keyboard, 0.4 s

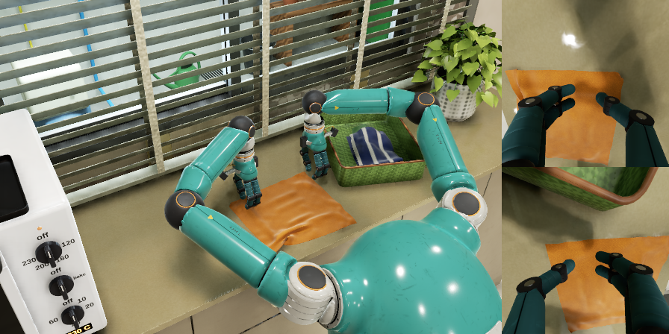R 181 990 1229, 4 100 -8, 49 -9 -87, 29, tips 0 -24 146, 12 23 146, -12 22 146. L -25 990 1101, 4 100 -7, -50 8 86, 30, tips 0 24 146, 12 -23 147, -12 -23 146. Base. Camera 1055, -1 62 78, 100 1 0

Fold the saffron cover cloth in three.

R> a19 f3 w36 i3 j1 L> a18 f3 w36 i3 j2
